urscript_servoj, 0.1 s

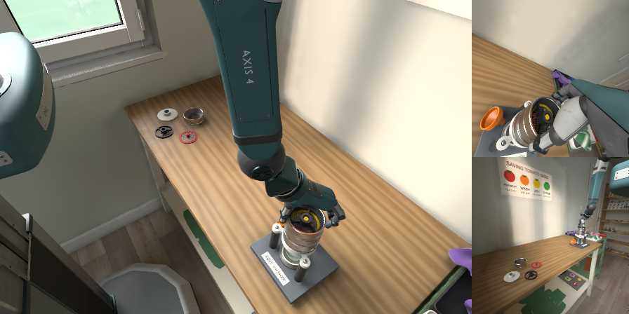R joints 27 61 110 -28 0, 535 -220 199, 0 0 -100, 89 -45 0, 84, tips 15 -4 124, 21 102 125, 4 89 125. Torso joints 938. Camera 259 -436 718, 30 62 -72, 90 -43 0
servoj([0.4631, 1.0698, 1.9117, -0.4880, 0.0010])
rq_move(31)
set_thumb([0.015, -0.004, 0.124])
set_index([0.021, 0.102, 0.125])
set_middle([0.004, 0.089, 0.125])
set_torso([0.938])

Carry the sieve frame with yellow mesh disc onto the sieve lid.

rq_move(84)
set_thumb([0.016, 0.015, 0.125])
set_index([0.021, 0.093, 0.127])
set_middle([0.004, 0.085, 0.125])
